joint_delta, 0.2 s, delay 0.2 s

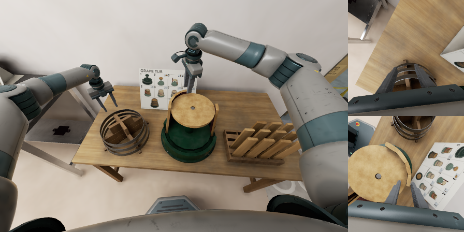R joints 84 28 -79 92 80 -95 -40, 671 -121 333, 10 3 -100, 97 23 10, 36. L joints 78 34 -97 54 -88 75 53, 742 366 143, -4 -3 -100, 55 -84 0, 60. Torso joints 788. Base. Head -5 52. Camera 133 -4 787, 61 -5 -79, -8 -100 0

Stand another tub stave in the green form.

R490659515634538486548500 B500500500
